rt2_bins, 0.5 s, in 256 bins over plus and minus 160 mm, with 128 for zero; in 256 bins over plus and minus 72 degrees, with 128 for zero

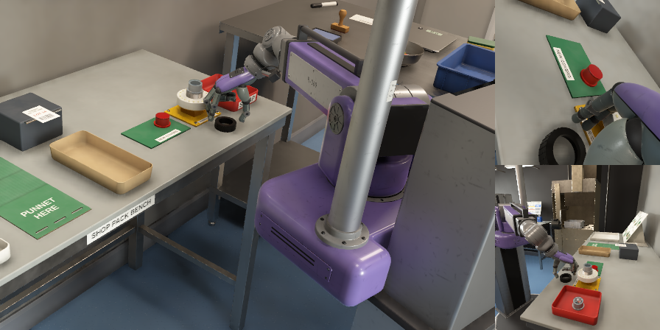R 571 -81 33, 0 0 -100, 56 83 0, 65, tips 15 7 122, 24 88 123, 6 88 123, -9 32 78, -18 32 70. Base. Camera -555 883 776, 63 -59 -51, -63 -77 12

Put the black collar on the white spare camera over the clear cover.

0 128 128 116 128 128 128 156 128 128 128 128 123 128 128 123 128 128 128 128 128 128 128 128 128 128
